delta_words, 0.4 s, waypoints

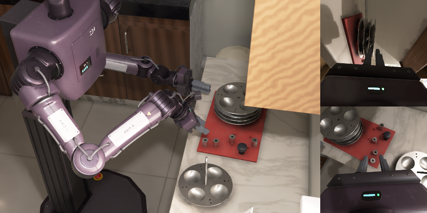R 101 1270 1225, 62 77 17, 27 0 -96, 34. L 132 1308 1470, 90 0 -44, 0 -100 0, 11. Base. Camera 1387, -3 69 72, 100 4 0

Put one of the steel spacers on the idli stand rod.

R right 7 down 50 away 11 tipaway 0 L left 2 down 1 near 3 tipaway 0 B500500500
